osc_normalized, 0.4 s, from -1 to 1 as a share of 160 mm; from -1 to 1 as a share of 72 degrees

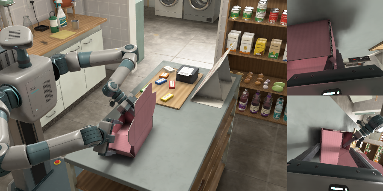R 645 -113 100, -3 78 -62, -2 62 78, 126. L 686 131 34, 77 4 -64, -5 100 0, 9. Base. Camera 1211 -1043 992, -35 77 -52, 91 41 -1

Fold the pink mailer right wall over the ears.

[0.006, 0.005, -0.039, 0.002, 0.003, 0.000, -0.16, 0.000, 0.000, 0.000, 0.000, 0.000, 0.000, 0.87, 0.000, 0.000, 0.000]
